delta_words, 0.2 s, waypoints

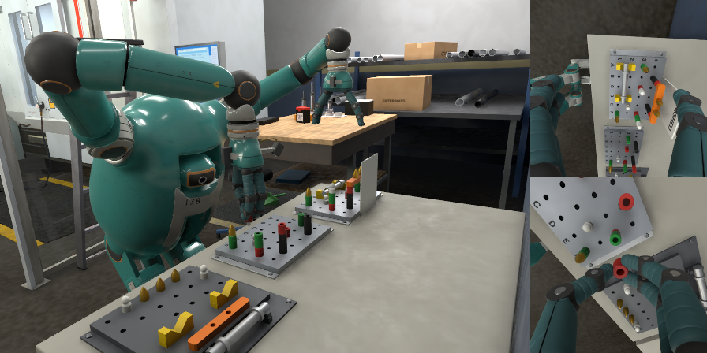R -47 271 713, -1 100 -2, 48 -1 -88, 7, tips 0 -13 145, 12 11 146, -12 11 147. L 217 164 1176, 0 100 0, 82 0 -58, 126, tips 0 75 145, 12 -74 147, -12 -74 147. Base. Camera 390, -1 27 96, 100 4 0

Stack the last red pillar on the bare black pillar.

R right 38 up 5 away 35 ccw 1 close 7t500508497i500495498m500493497 L right 0 B500500500
